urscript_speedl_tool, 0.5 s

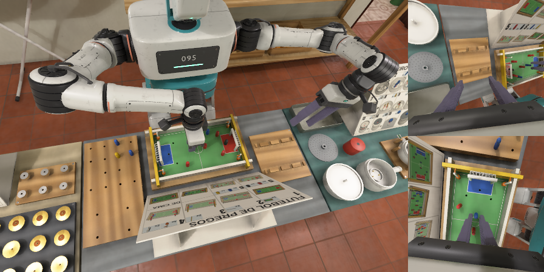R 10 695 320, 0 100 0, -23 0 97, 20. L 401 608 385, -33 94 -8, -92 -34 -22, 76. Base. Camera 747, 7 89 46, 100 -8 0

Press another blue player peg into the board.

speedl(in_tool([0.147, 0.044, -0.056, 0.00, 0.00, 0.00]), a=5) # right
rq_move(207) # right
speedl(in_tool([0.000, 0.000, 0.000, 0.00, 0.00, 0.00]), a=5) # left
rq_move(103) # left
set_base([0.000, 0.000, 0.000])
